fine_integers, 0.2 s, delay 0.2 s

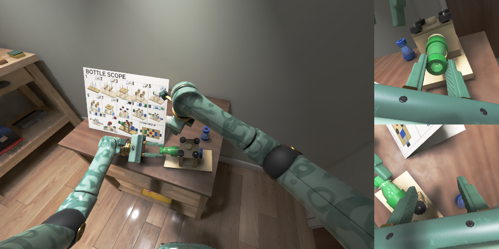R 538 54 908, 37 15 -92, 86 -42 28, 64. L 468 130 824, 1 -100 -8, -83 4 -55, 30. Base. Head 3 48. Camera 161 5 1333, 67 4 -74, 5 -100 0
53830,5439,90751,25110,16408,6164,6401,46823,13011,82429,9178,-17039,15770,3006,0,0,0,540,8370

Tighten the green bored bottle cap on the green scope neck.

56346,-4708,90016,29624,10900,7434,6401,46875,12921,82484,9152,-17071,15739,2479,8,6,-2,536,8371
